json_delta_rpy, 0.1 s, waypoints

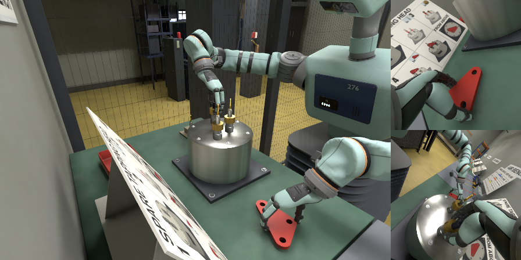R 518 -151 190, 0 -1 -100, 10 100 -1, 29, tips 13 19 104, 18 61 106, 3 60 105. L 526 160 17, -1 -3 -100, -94 34 0, 64, tips 13 -3 105, 18 -79 105, 4 -79 105. Base. Camera 848 387 429, -39 -81 -44, -89 45 -3

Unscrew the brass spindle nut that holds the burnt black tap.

{"right": {"position": {"x": -0.4, "y": 0.6, "z": -0.4}, "rotation": {"roll": 0.5, "pitch": -0.1, "yaw": -16.8}, "grip": 0.41, "thumb": {"thumb_x": 0.1, "thumb_y": -2.8, "thumb_z": 0.5}, "index": {"index_x": 0.0, "index_y": 3.4, "index_z": 0.1}, "middle": {"middle_x": 0.0, "middle_y": 3.1, "middle_z": 0.1}}, "left": {"position": {"x": 0.1, "y": 0.8, "z": -0.6}, "rotation": {"roll": -0.1, "pitch": 0.0, "yaw": 0.0}, "grip": 0.60, "thumb": {"thumb_x": 1.6, "thumb_y": -34.0, "thumb_z": -5.0}, "index": {"index_x": -0.3, "index_y": 22.2, "index_z": 0.0}, "middle": {"middle_x": 0.3, "middle_y": 11.1, "middle_z": 0.0}}, "base": {"forward": 0.2, "left": 0.0, "turn_left": 0.0}}
